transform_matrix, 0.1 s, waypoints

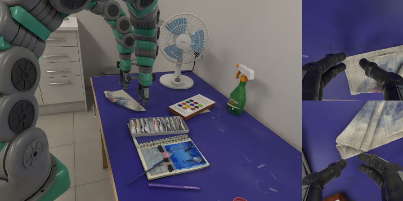R 617 -135 40, 0 0 -100, 62 78 0, 22, tips 0 -20 146, 12 19 146, -12 19 147. L 676 40 41, 0 0 -100, -56 -83 0, 24, tips 0 21 146, 12 -20 146, -12 -20 147. Camera -11 -615 498, 71 50 -50, 60 -80 7
right matrix: -0.781 0.624 0.001 0.617 0.624 0.781 0.002 -0.135 0.001 0.002 -1.000 0.040; gripper: 0.022; thumb: 0.000 -0.020 0.146; index: 0.012 0.019 0.146; middle: -0.012 0.019 0.147
left matrix: 0.828 -0.560 -0.004 0.676 -0.560 -0.828 0.003 0.040 -0.005 0.000 -1.000 0.041; gripper: 0.024; thumb: 0.000 0.021 0.146; index: 0.012 -0.020 0.146; middle: -0.012 -0.020 0.147

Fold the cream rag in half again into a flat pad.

right matrix: -0.782 0.624 0.001 0.619 0.624 0.782 0.003 -0.135 0.001 0.003 -1.000 0.032; gripper: 0.021
left matrix: 0.837 -0.547 -0.002 0.676 -0.547 -0.837 0.002 0.040 -0.003 0.000 -1.000 0.032; thumb: 0.000 0.023 0.146
